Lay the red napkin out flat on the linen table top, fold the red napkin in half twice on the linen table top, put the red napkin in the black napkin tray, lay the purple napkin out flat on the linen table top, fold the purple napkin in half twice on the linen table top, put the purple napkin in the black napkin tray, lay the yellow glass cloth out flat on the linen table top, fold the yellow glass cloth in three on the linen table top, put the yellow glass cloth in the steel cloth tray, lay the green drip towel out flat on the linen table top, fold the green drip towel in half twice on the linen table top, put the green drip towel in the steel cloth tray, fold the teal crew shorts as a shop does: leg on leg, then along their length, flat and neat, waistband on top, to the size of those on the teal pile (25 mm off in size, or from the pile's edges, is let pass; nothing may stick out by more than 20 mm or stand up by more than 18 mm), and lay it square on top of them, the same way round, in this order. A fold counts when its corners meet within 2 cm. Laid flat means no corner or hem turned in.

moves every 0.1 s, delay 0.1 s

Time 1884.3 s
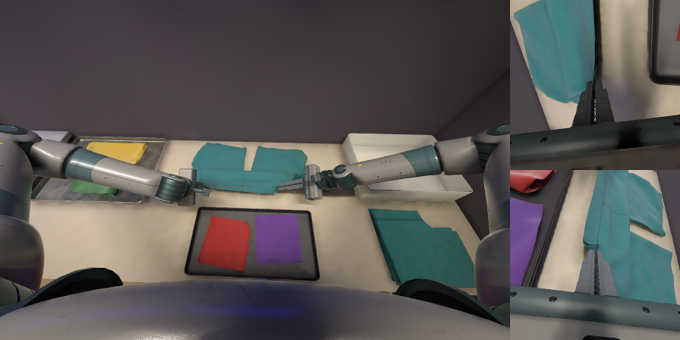C556 R526677348428567521503473596004e632572313 L439676350501585553498553415003e365575313

R500516486502500498500 L500515485504500499500
R500513489 L500514488504500500500
R500511491501500499500 L500511491
L500506495502500500500e500512495
R501503497 L500503497
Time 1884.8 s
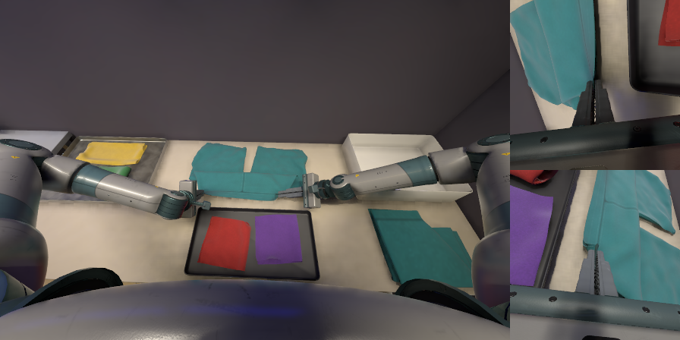C556 R526683343430567523503470595004e632578311 L439682345502582557498557418003e365583310

hold
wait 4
R501500500
hold
hold
R501499499
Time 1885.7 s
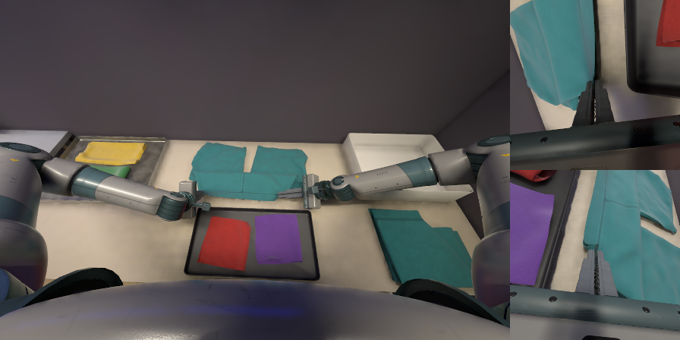C556 R526683343430567523503470595004e632579310 L439682345502582558498558418003e365585309

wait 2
R501499499500500500506 L500499500500500500515
R501498499500500500523 L500499501500500500523
R501497499 L500498501
R501495498500500500505 L500496500501500500528
R505491497 L498491498
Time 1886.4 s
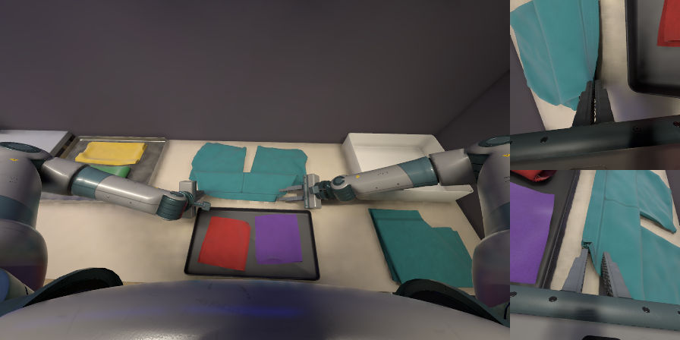C556 R526683343430567523503470595027e632578310 L439682345502582557498557418003e365584309

R510487495 L496486494500500500507
R515483494 L494481491
R518481493500500500503 L493479489
R516483494 L493481489
R513487495 L494485491
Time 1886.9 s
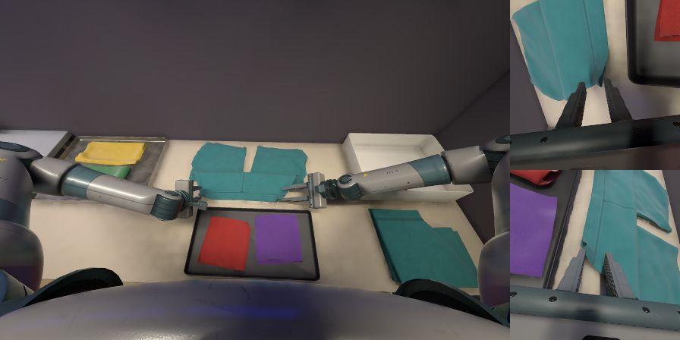C556 R531678342430567523503470595035e636573308 L438677343502582558498558418034e362581307

R507492496 L496491494
L499495497501500500504
hold
L500499499
L500499499500500500497
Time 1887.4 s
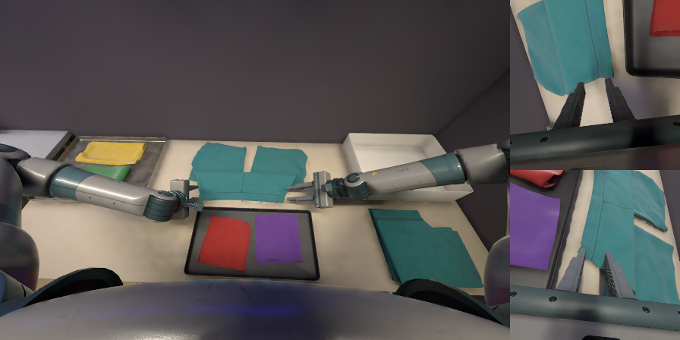C556 R534675341430567523503470595035e639570306 L436673341502581558498558419038e359580305

hold
hold
hold
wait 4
R500495500500498499506 L502493504498497499504e504492508
R500490501498495498507 L503487509496494498510
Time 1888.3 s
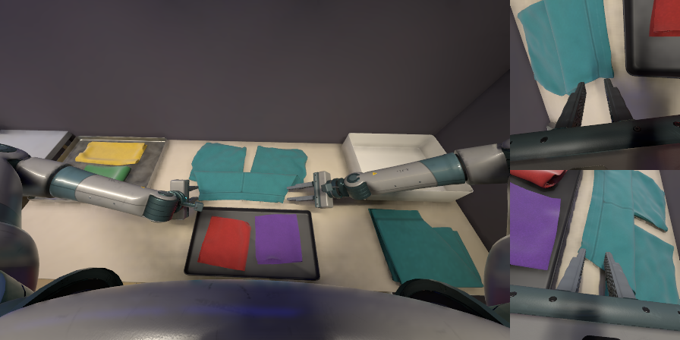C556 R534675341430567523503470595035e639570306 L436673341502582558498558418035e359580305

R499482502496491497500 L505478518493489496500
R499478503495488496504 L507472523490486494506
R498475503494486495500 L509468528488484493500
R498475503493485495505 L511467529487483493506
R498475503493485495500 L512469529487483493500
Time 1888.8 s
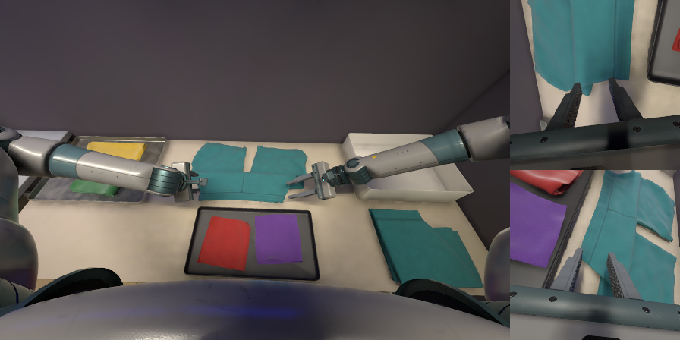C556 R533668342431572509488476596051e634558313 L438664349499588548516547413057e361572310

R498476502493485495504 L513471528488482493507
R497478501493485495500e474471520 L514474527488482493500e517476520
R496480500493485495505 L515477527488482492506
R495483498493485495500e478487515 L516482527488483492500
R495486497494485495500e479493514 L516487526488483493504
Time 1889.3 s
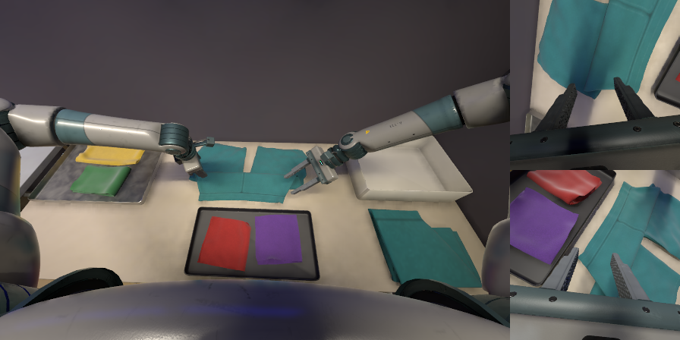C556 R532659343436576487466487593060e623544322 L444654361498595531543528414070e367562318

R495489497499484494500e481494512 L517492526490483494500
R494491498504483493500e479490513 L518494527493483495505
R492493498508482492500e476488514 L519497527495482497500
R489493499509482491503e473486515 L518499527496482498504
R486494499510481491500e470486515 L519500527497482498500
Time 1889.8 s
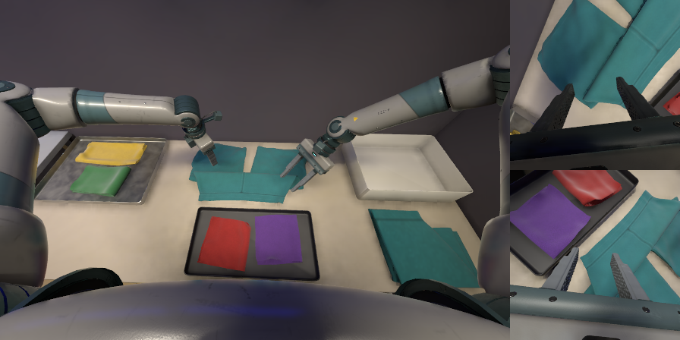C556 R530656342448582475444490582060e615539327 L451651373500598518565514425083e376560325

R483494500510481491500e467486515 L520499527497483498504
R479494500511481492500e464487515 L521499527497483498500
R477494500511482492500e462488515 L523498527497483498504
R475495499511482492500e460489515 L524498527497483498500
R473496499510482492504e458492515 L525499527497483499505
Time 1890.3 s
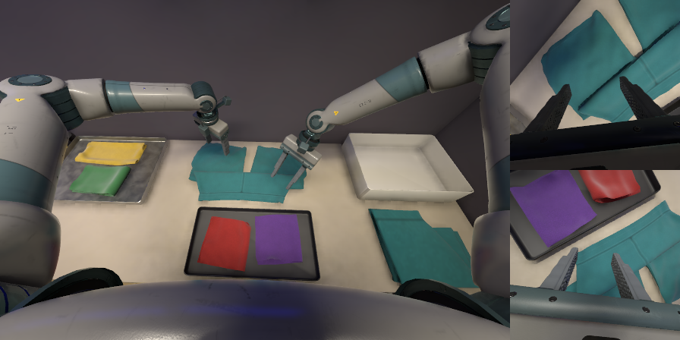C556 R522653342465591476423487563063e602531333 L460651384499599513582508443091e388561333

R470496500510482492500e456495514 L525499526497482499500
R468496500510482492500e455497513 L527499525497482498504
R466497500511481492500e457502512 L527498525497482498500
R464496500511481492500e459508511 L528498525497483498504
R462497500511482492500e460514511 L530498525497483498500
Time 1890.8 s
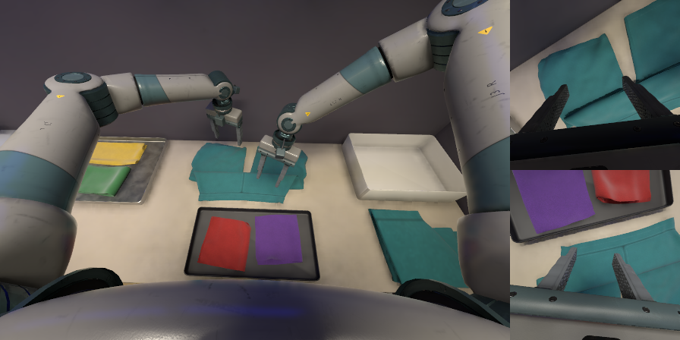C556 R509652342482597483408489538067e584528338 L470651396498600507594504465104e404563339

R461497500511482492503e454512509 L531498524498483498504
R458498499511482492500 L532498524498483499500
R457498499511482492500 L532499523497483499500
R462498498509485493500 L528498520498485499500
R470498498507488495500 L522499515498488499500
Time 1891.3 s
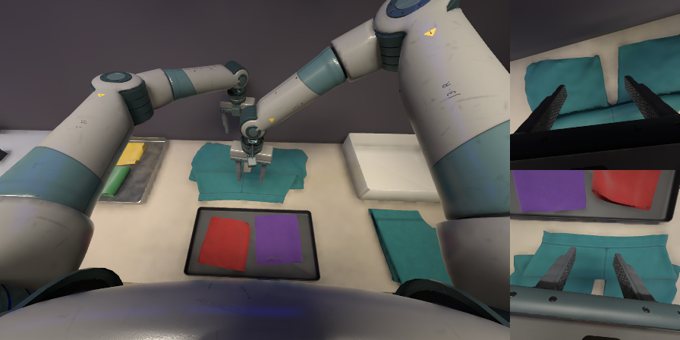C556 R492651342496600495401497512070e563530341 L483650406500600501599501489108e423565344

R482499499 L514499508
R491499499502496499500 L508498504500497499505
L503498500501499500500
L501499499501500500497
hold
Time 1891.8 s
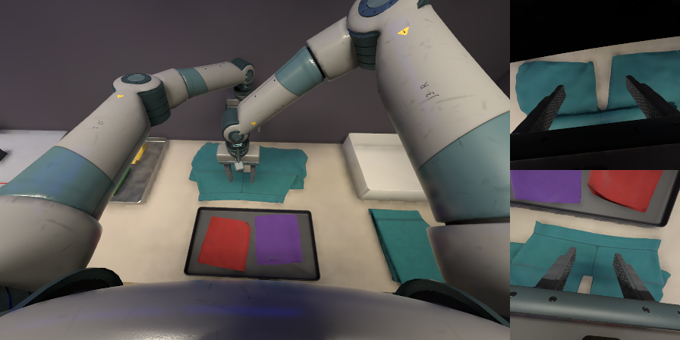C556 R486651342500600500400500503070e551529341 L487650410500600500600500497113e433566345

hold
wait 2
R501502499 L500500499
R501508499e500510501 L500507499e506508500
R501517499e500519501 L501516499e506516500
R500526498e500528501 L501526498e506526500
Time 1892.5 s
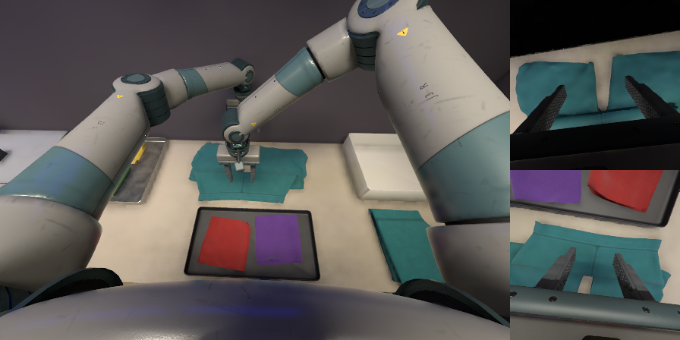C556 R486651342500600500400500503070e551529341 L487651410500600500600500497110e433567345

R500532499e500534501 L501532498e506532500
R500532499e500535501 L500532498e505534500
R501530499e501534501 L500530498e505533500
R501526499e502531501 L500526498e504531500
R501520499e502526500 L500520498e504526500
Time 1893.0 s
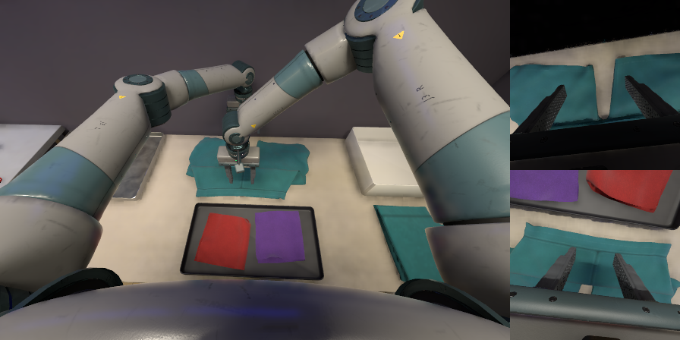C556 R486653342500600500400500503070e551530341 L487652410500600500600500497110e434567345

R500512499e502517500 L500512499e504518500
L500504499
hold
hold
hold
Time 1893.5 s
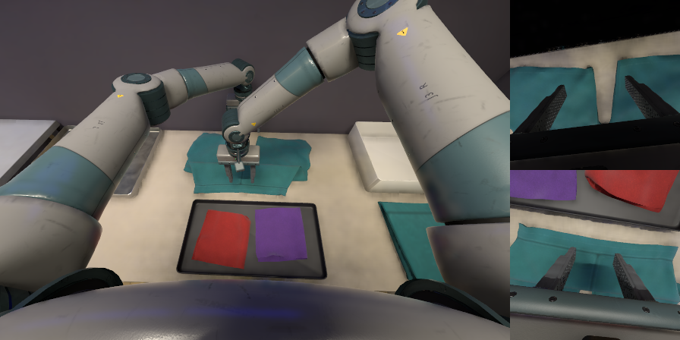C556 R486651342500600500400500503070e551529341 L487651410500600500600500497110e433566345

hold
R499505501 L504505499500499500500
R496512503501501500496 L508512500500498500503
R493521507 L514521501500496500500
R490527509501501500496 L518529502500495500494
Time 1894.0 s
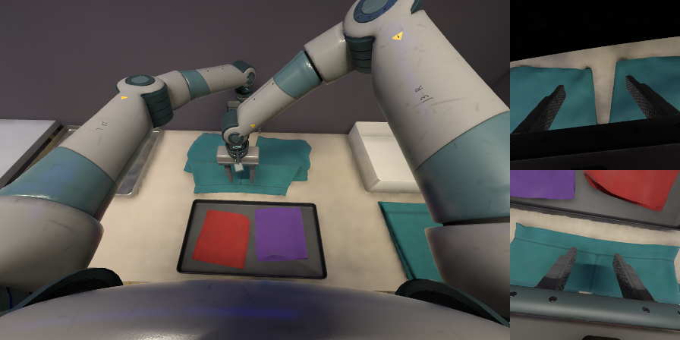C556 R485654343500600500400500504066e551531341 L489653410500600500600500498113e435567345

R491530509e494536504 L516532502500494500500
R493529506e500540504 L512531501500494501500
R497525502500501500500 L506526500
R499520500 L504520499
R500515500 L501514498e514508496
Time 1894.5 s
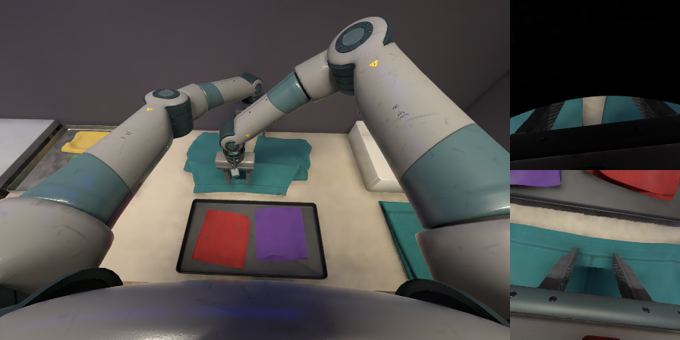C556 R482664346501600500400501505065e548542342 L494665411500600499600500506106e446575343

R500511499 L501510498
hold
hold
hold
hold
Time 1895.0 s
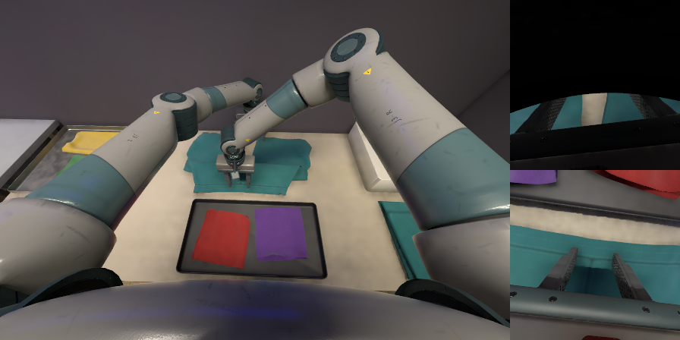C556 R482668347500600500400500505065e547546343 L494668412499600500600501506106e449577343

R500501499500500500490 L499502498500500499490
R500501499500500500490 L499502498501500499490
R500501499500500500490 L499502498500500499490
R500501498500500500490 L499502499500500499490
R501501499 L500502498500500499490
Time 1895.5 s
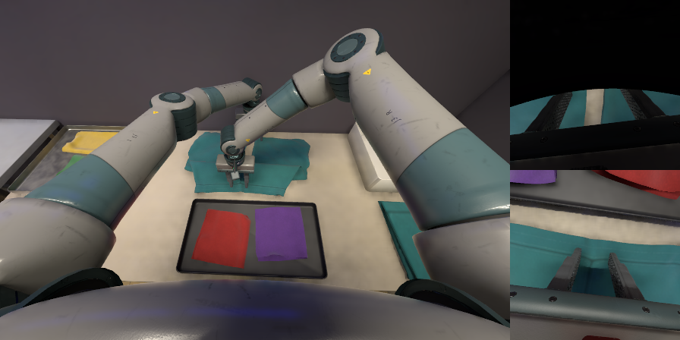C556 R482668347500600500400500505046e548546343 L494668412499600500600501506087e449577343

R501501500500500500493 L501502498500500499490
R501501499 L501502498500500499490
R501501499500500500494 L501502498500500499490
L500502498500500499490
R501501499500500500493 L500502497500500499490
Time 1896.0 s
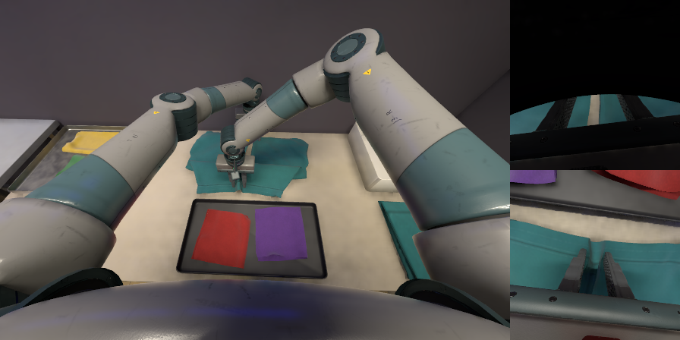C556 R482668347500600501400500505033e548546343 L494668412499600500600501506060e449577343

L500502498500500499490
R501501499500500500494 L500502498500500499490
L501502498500500499490
R501501499500500500493 L501502497500500499490
L501502498500500499490
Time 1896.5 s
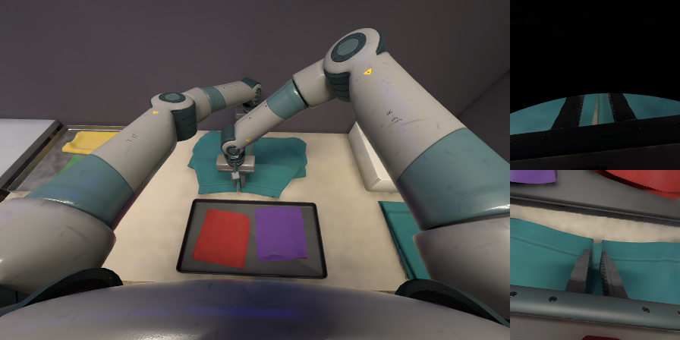C556 R482668347500600501400500505015e548546343 L494668412500600500600500506039e449577343

R501501498500500500494 L500502499500500500490
R501501499 L500502498500500500490
R501501500500500500494 L501502497500500500490
R500501499500501500494 L501502498500500499490
R500501498 L501502498500500499490
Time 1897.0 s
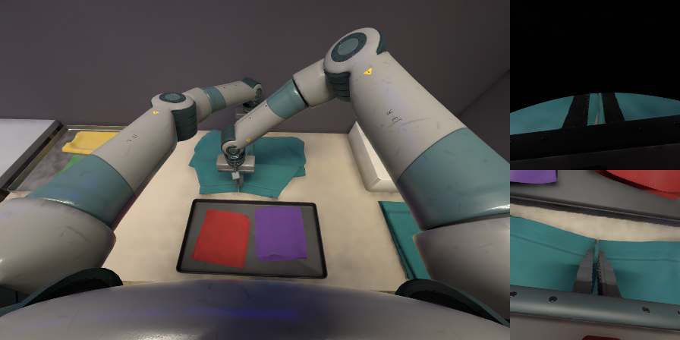C556 R482668347500600501400500505009e548546343 L494668412499600500600501506013e449577343

R500501499 L500502498500500499493
L500502497500500500494
L500502498
R501501498
hold
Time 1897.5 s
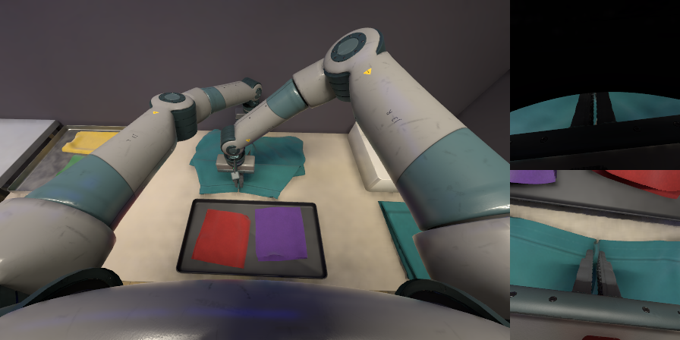C556 R482668347500600501400500505009e548546343 L494668412499600500600501506006e449577343

L500502498500500499490
hold
hold
hold
hold
hold
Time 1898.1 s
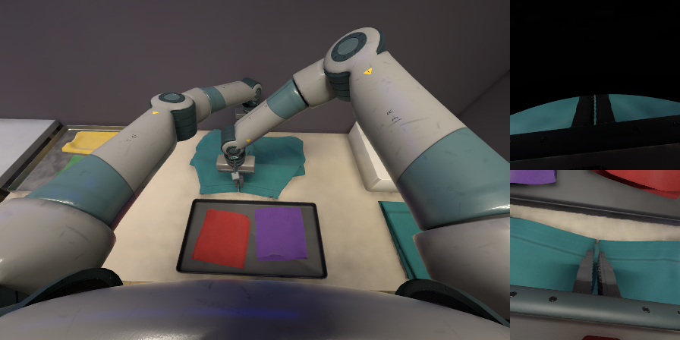C556 R482668347500600501400500506009e548546343 L494668412500600500600500506005e448577343

R500497498 L500498499
R501493498 L500494499
R501486497 L500487499
R501480497 L500480498501501500500
R501475497 L500475498
R501475497 L500474497
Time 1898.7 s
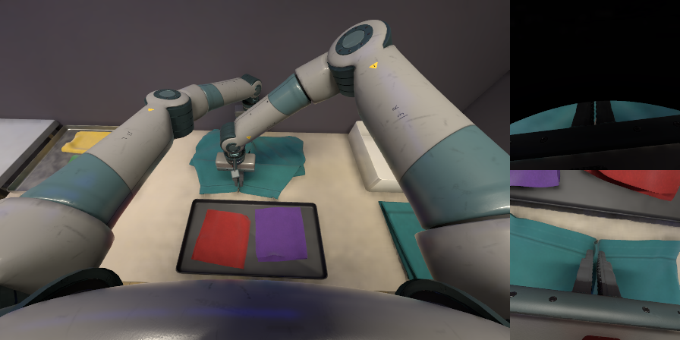C556 R482663346500600501400500506009e549543342 L494664411500600500600500505004e446575343

R501479497 L499478498500501500500
R501483498 L499482498
L500489498
hold
hold
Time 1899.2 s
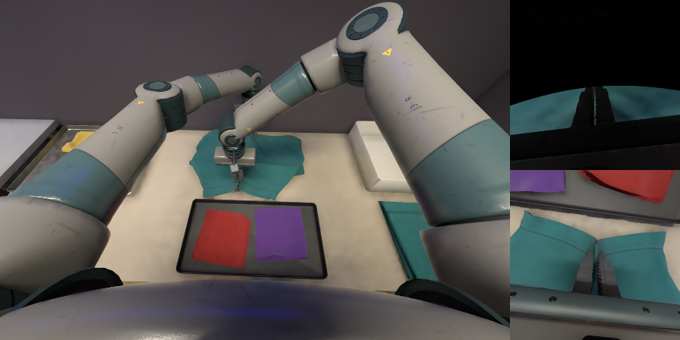C556 R483656345500600501400500506009e550538342 L494657411500600500600500504004e443571344

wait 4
L501498498
hold
hold
hold
R501489499 L500490498
R501478499 L500480498
R501462499500501500500 L499466499e499480503
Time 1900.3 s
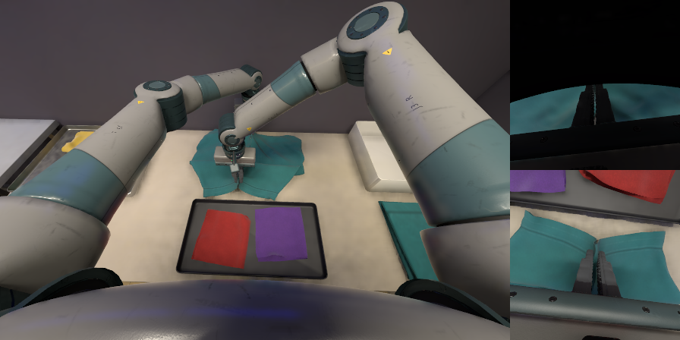C556 R483656345500600501400500506009e551537342 L494656411500600500600500504004e443570344

R501450498 L499455499500501500500
R501443498500502500500 L499448498
R501441498 L500444498
R504440497499500500500 L500443498
R506439495499497500500 L499442499499498500500
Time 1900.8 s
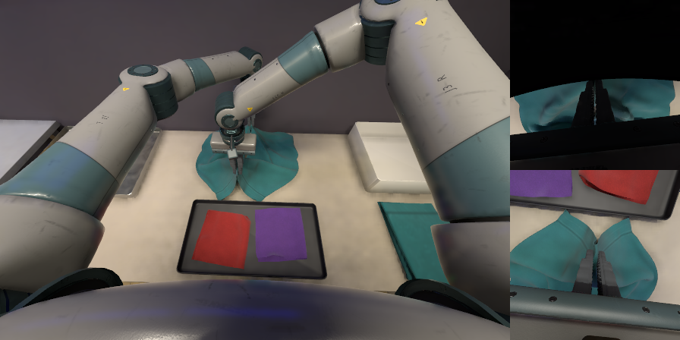C556 R483638345500600501400500507009e555525340 L494640411500600501600500503004e439561346

R512441491499494500500 L497444499499496500500e501470502
R517444486500491499500 L495446498500494500500
R523448481500490499500 L492448498500493500500
R527451478500489499500 L490450497500492500500
R531453479499488500500e538472482 L488452498500492500500
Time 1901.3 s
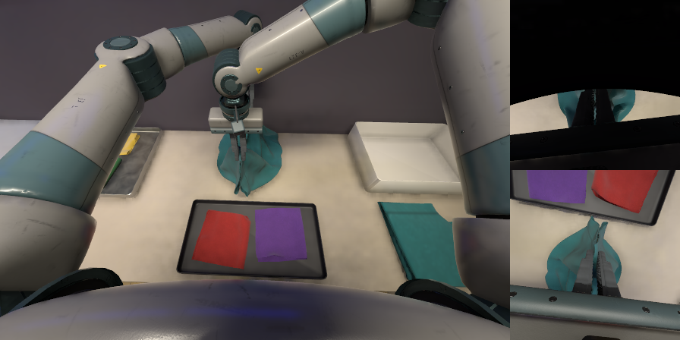C556 R488615342500600501400500499009e564510335 L492618411500600500600500509004e436548346

R534455481499488500500 L486454498500491501500e497475498
R535457486499486500500 L484455498500489500500
R535461490500484499500 L482458498499487500500
R535464493500483499500 L478461497499485500500
R534468495500482499500 L475463496500484500500
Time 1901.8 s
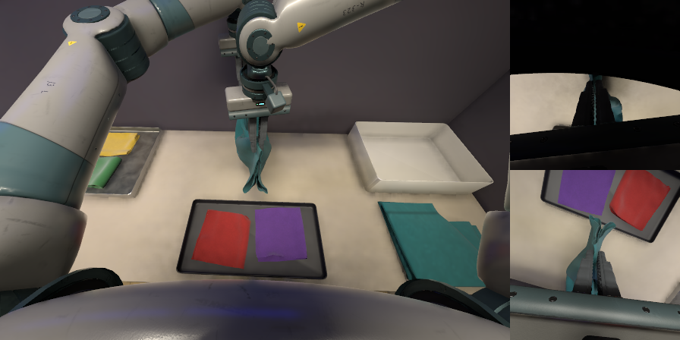C556 R502596335499600501402500480009e581499327 L486599411500600500597500523004e431537345

R534471497500482500500 L473466495500483500500
R534474497499482499500 L472468494500483500500
R534478498500482499500 L472473493500482500500e483484495
R533481498500483499500 L473477493500482500500
R532486498500483500500 L475483492500482500500
